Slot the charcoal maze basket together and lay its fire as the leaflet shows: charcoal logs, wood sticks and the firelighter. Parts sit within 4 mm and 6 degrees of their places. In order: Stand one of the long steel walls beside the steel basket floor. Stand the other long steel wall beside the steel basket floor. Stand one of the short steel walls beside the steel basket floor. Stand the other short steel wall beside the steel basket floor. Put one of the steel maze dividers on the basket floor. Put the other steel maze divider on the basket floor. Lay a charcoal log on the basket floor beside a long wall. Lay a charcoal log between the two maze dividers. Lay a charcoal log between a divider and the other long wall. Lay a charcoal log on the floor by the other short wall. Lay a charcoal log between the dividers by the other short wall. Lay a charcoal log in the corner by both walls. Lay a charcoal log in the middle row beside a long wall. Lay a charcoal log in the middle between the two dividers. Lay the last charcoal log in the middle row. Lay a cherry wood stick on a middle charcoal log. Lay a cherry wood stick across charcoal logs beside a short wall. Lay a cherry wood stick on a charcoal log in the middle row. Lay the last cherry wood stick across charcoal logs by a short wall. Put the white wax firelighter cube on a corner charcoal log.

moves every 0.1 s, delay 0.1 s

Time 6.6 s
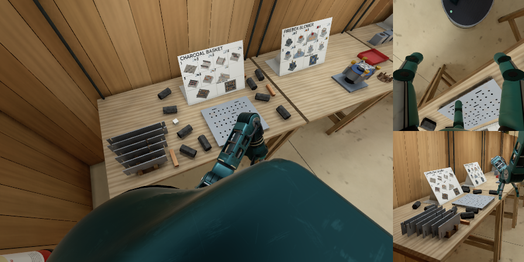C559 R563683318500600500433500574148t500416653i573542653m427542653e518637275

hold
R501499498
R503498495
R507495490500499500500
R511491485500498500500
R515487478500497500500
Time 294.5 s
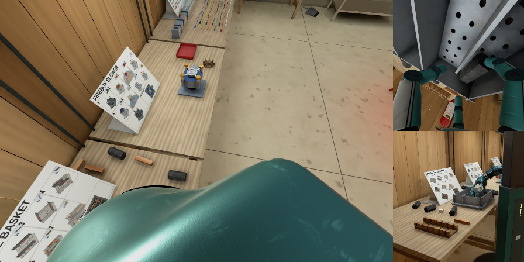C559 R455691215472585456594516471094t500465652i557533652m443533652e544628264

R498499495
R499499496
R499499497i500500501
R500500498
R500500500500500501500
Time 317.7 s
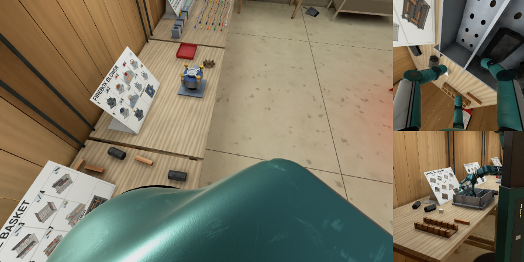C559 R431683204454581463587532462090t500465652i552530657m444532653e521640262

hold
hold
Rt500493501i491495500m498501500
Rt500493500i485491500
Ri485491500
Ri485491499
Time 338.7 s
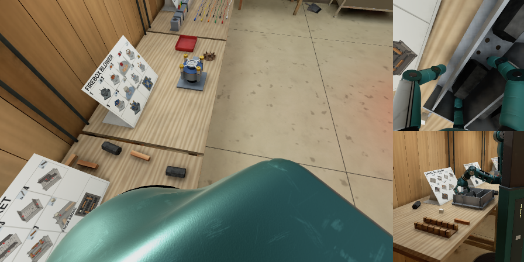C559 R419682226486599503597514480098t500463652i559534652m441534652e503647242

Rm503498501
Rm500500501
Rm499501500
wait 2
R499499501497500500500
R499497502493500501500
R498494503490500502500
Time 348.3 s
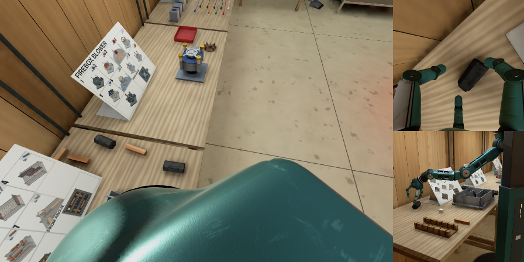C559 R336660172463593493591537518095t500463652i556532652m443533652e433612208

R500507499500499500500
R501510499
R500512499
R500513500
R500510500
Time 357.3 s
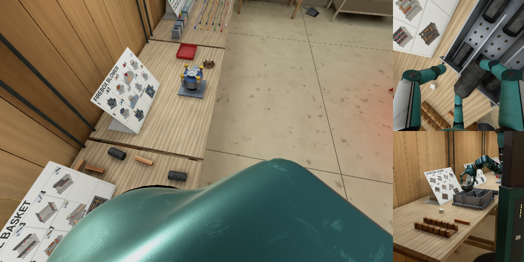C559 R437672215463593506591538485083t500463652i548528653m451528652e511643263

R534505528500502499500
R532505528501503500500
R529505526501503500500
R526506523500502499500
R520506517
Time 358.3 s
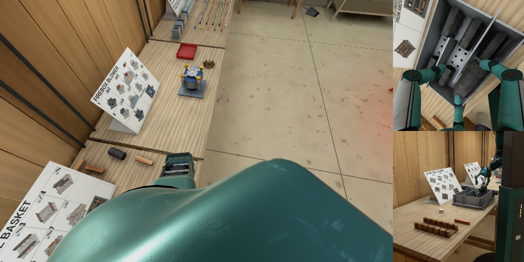C559 R460677234463593508591538480083t500463652i548528653m451528652e491630291

hold
hold
R500502499
R500505498
R500510498
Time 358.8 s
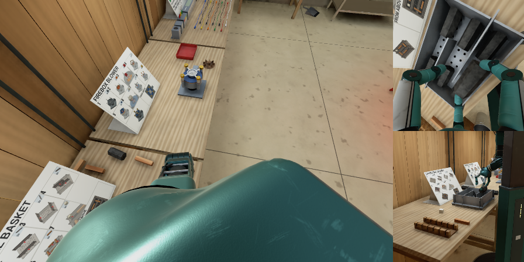C559 R460677234464593509591537480083t500463652i548528653m451528652e491630291

R500513498
R500515498
R500515499
R499512499
R500508499
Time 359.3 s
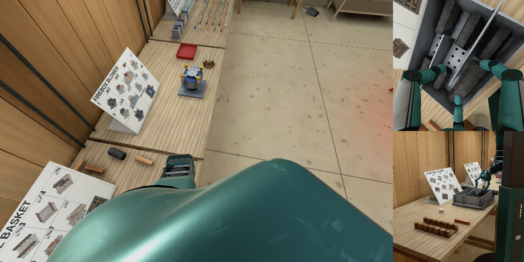C559 R460685233464593509591537480083t500463652i548528653m451528652e492631290

hold
hold
hold
R500502501
R500505501
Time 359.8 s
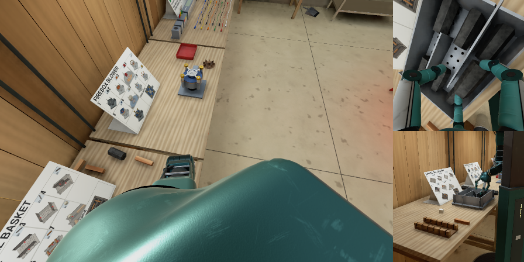C559 R460686233464593509591537480083t500463652i548528653m451528652e492631290

R500509500
R500512500
R499513500
R499512500
R500509499
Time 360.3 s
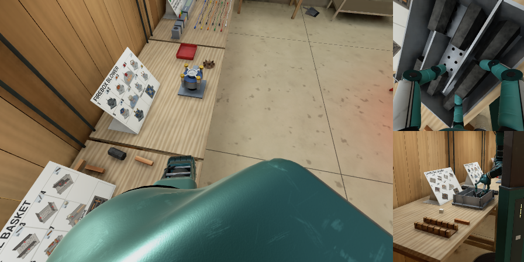C559 R459692233464593509591537480083t500463652i548528653m451528652e493632289

R500506500
R500505500500499500500i497498500m503498501
Ri496497500m505497501
Ri494497500m507496501
Ri492495500m508495501
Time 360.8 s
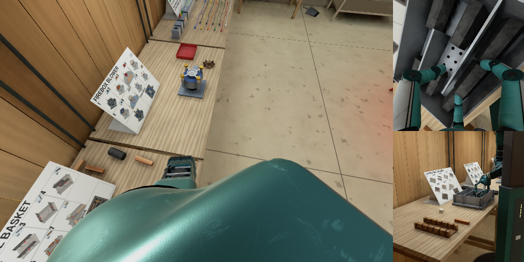C559 R459693232464593508591537481083t500463652i549528652m452528652e493632289

Ri503501501m495503501
R500505501i507504501m491505500
Ri510506500m487508499
Ri513507499m485508498
Ri515508498m485508498
Rm485508497
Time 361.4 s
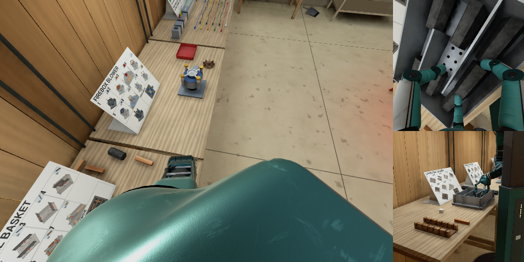C559 R459693232464593507591537481087t500463652i550529652m448530652e493632289

Ri515508497m486508497
Ri514508498m488507498
Ri512507498m493504500
Ri508504500m499500502
Ri503502501m504497504
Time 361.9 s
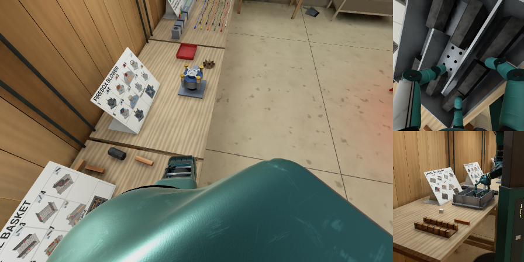C559 R459693232464593507591537481099t500463652i558534650m440535650e493632289

Ri498499503m505497504
Ri495497504m506497504
Ri494496504m508495503
Ri492495503m510494501
Ri490494501
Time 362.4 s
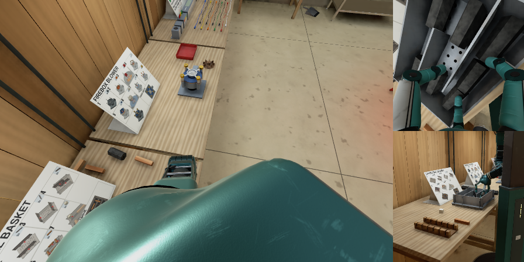C559 R459692232464593507591536481098t500463652i558533653m441534654e493631289

Ri490494500m507496500
Ri492496499m505497499
Rm503498498
Ri499499499m500500498
Ri504502499m498501499
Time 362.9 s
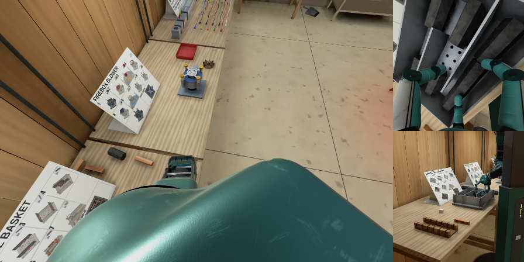C559 R459693232465593507591536481089t500463652i550529652m446531651e493632289

Ri509505500m497502501
Rm500500502
Ri508505500m503498503
R498503502i509505500m503498503
R498502502m503498503
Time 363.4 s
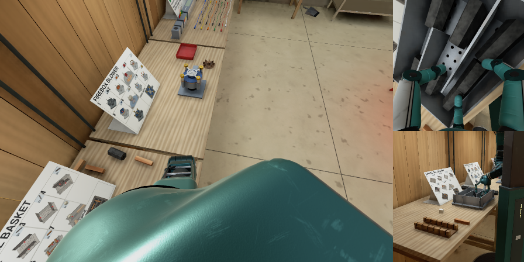C559 R459693232464593507591536481090t500463652i552530651m446531652e492631289

R498499502i509505499m501499502
R498495502i507504500m498501501
R498489502i501500501m495503500
R498483501i496498501m496502499
R498481500i495497501
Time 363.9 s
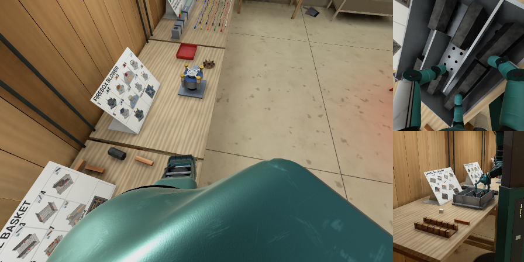C559 R459689233464593508591537481099t500463652i561535652m444533654e494631290

R499484500m500500498
R499488500i498499500m501500499
R499493500
R499497500
hold
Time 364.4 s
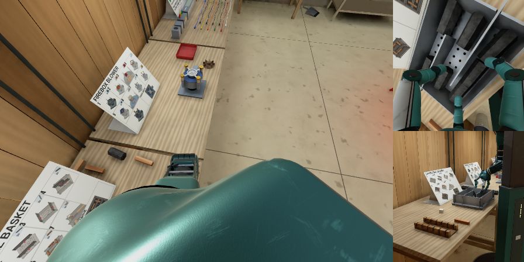C559 R459683233464593508591537481095t500463652i557533652m443533652e495631291

hold
R501496503
R502492506500501499500
R504489511502503497500
R506490515504506495500
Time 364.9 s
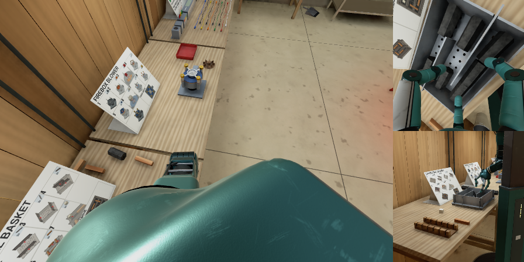C559 R459680235465593510591536480095t500463652i557533652m443533652e495629292

R508493518505509493500
R510497520506511492500
R510499520507511491500
R510499520507511491500
R510499521507512491500
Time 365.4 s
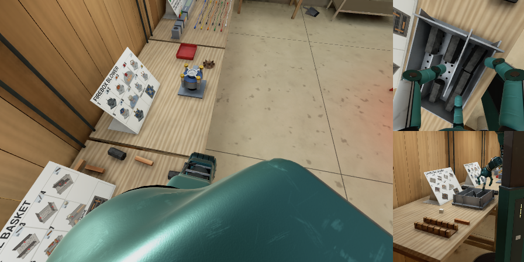C559 R465678246482595524591525466095t500463652i557533652m443533652e512630288

R510499522508512490500
R509499521508512490500
R509499521507511491500
R509500521507511491500
R510500521507512491500
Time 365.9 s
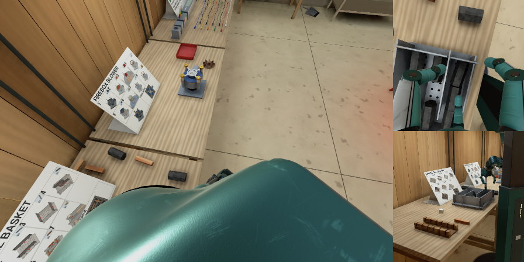C559 R471677258506592538585515450095t500463652i557533652m443533652e530633272

R509501520507511491500
R508502519507510492500
R506506516505507494500
R505510512503505497500
R503513508502502499500
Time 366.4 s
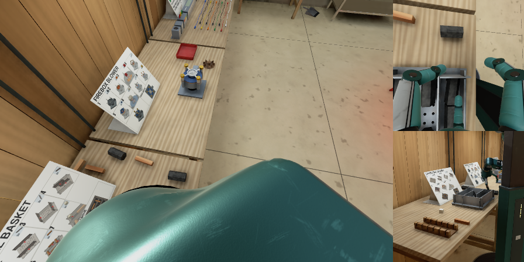C559 R475679267523587544578510438095t500463652i557533652m443533652e536636257

R502514505
R501511503500500500500
R501508502
hold
hold
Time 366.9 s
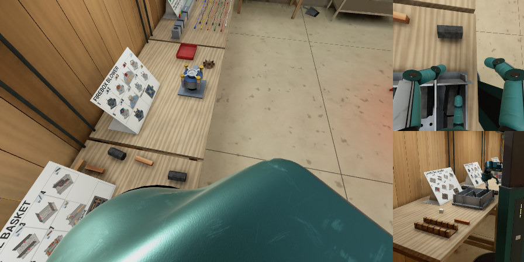C559 R476684268524586545578510438095t500463652i557533652m443533652e537635255

hold
R502502500500502500500
R505504500500504500500
R506506501500505500500
R505507501500504500500
R504508500500504500500
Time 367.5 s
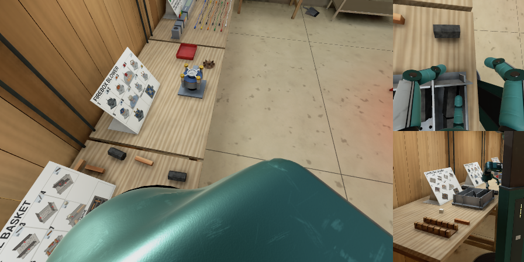C559 R478686268526586543574510434095t500463652i557533652m443533652e538635255

R502507500
R500505500
R500504500
R499502500500499500500
R497501501500498500500
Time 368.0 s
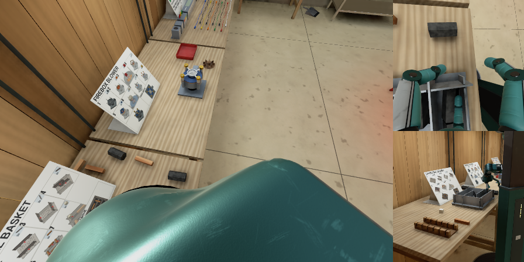C559 R479689268528586543573510432095t500463652i557533652m444533652e537635255

R496501501500496500500
R495501500500495500500
R495501500500495500500m499501501
R495500501500496500500m498501501
R496500501500497500500
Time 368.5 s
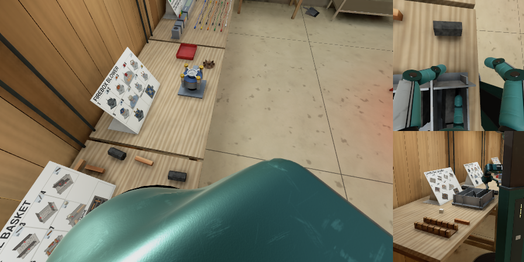C559 R476690269524586544578510438095t500463652i557533652m443533653e538635254

R497500501500497500500
R499500500m500500499
Rm501499498
Rm501499499
hold
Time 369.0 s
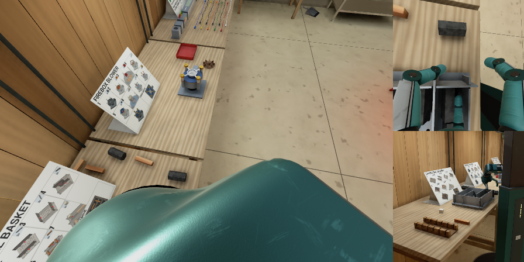C559 R476690269523586545580510440095t500463652i557533652m444533652e538635254

hold
R501499500
R501498500
R501495500
R501491500
R500486499
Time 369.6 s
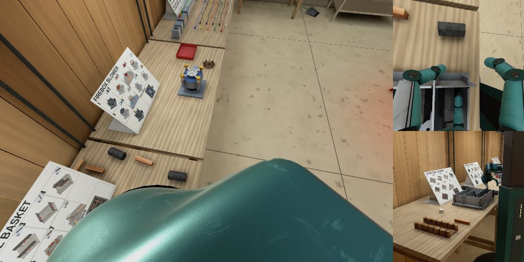C559 R476687269523586545579510440095t500463652i557533652m443533652e539635255

R499483499
R497480499
R495480498
R495484497
R497489498
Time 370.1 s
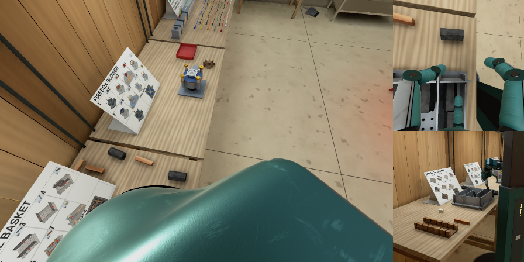C559 R475678268523586545580510440095t500463652i557533652m443533652e537636255

R498494499
hold
hold
hold
R498500502500501500500
R495500504500503500500
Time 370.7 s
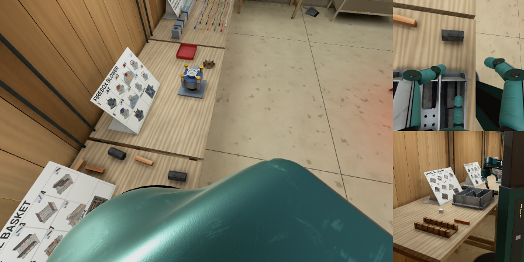C559 R474677268523586545579510440095t500463652i557533652m443533652e536636254

R491500507500506500500
R486500510500508500500
R480499515501511500500
R477499519501513500500
R476499521500514501500
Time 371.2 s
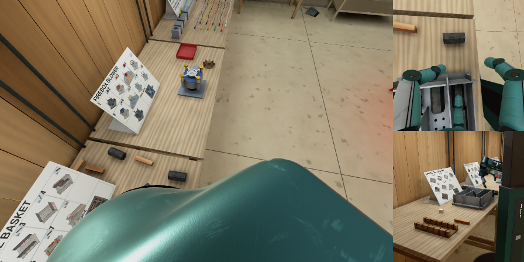C559 R467676273530586542570510429095t500463652i557533652m443533652e525643240

R477500521500515501500
R484501521500515502500
R492502521499514504500
R503503521498513506500
R511505520497512508500
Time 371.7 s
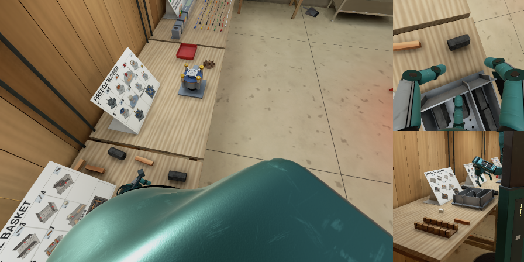C559 R460677284536588531548511413095t500463652i557533652m443533652e509647235

R515506520497511509500
R517506520497511509500
R516506521497512508500
R516506521497512508500
R515506522497512509500
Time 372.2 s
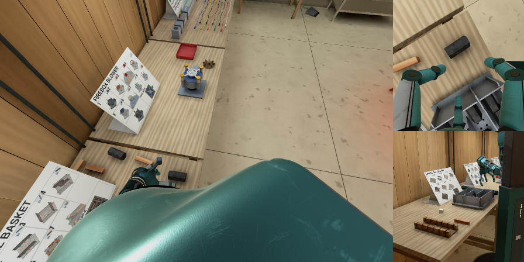C559 R467681294527595518527510404095t500463652i557533652m443533652e507647230

R516507522497512509500
R516507521497512508500
R516506520497512508500
R516506520497511509500
R516507520497511509500
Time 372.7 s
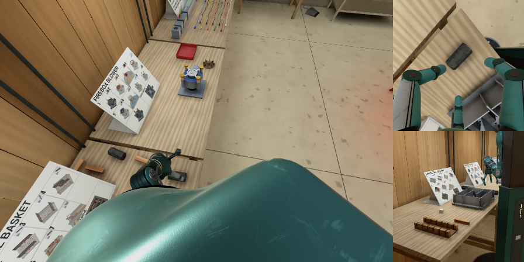C559 R475684305514599507504506400095t500463652i557533652m443533652e501647230

R515508520497511508500
R514508518497511507500
R511512514498509505500
R508517510499506503500
R504518505
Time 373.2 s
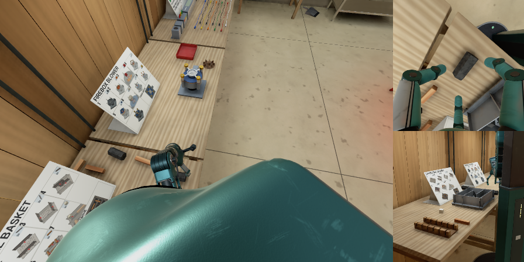C559 R482690314501600500485500401095t500463652i557533652m443533652e497648235

R502516502500501501500
R501512500
R500508499
hold
R500501500
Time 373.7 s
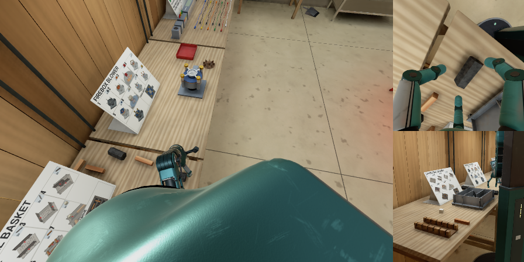C559 R483696315500600500483500401095t500463652i557533652m443533652e497648234

hold
hold
R500501499
R499503498
R498505497
R498507497500499500500
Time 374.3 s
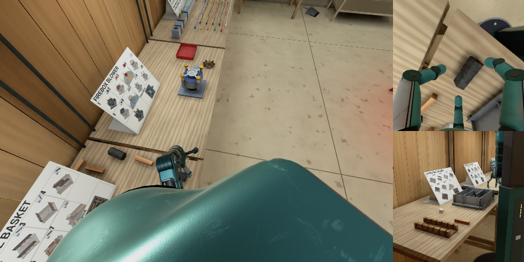C559 R482697314500600500484500401095t500463652i557533652m443533652e497648234

R498509498
R499510499
R499511500
R500510499
R500508500
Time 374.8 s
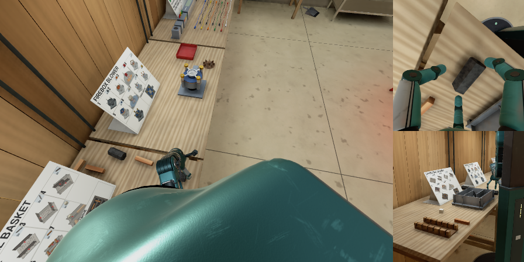C559 R482703313500600500484500401095t500463652i557533652m443533652e497648233

R500505500
hold
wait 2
Ri490494500m510494500
hold
hold
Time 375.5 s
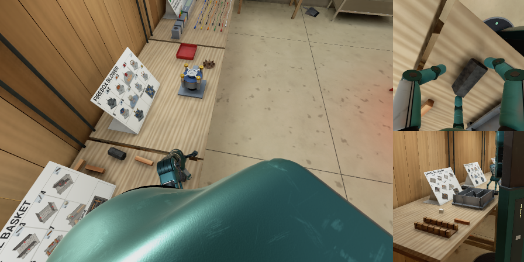C559 R482704313500600500484500401088t500463652i552530652m448530652e497648233

Ri495497500m505497500
Ri493496500m507496500
Ri490494500m510494501
Ri488493500m511493501
Ri487493500m512493500
Rm514492499
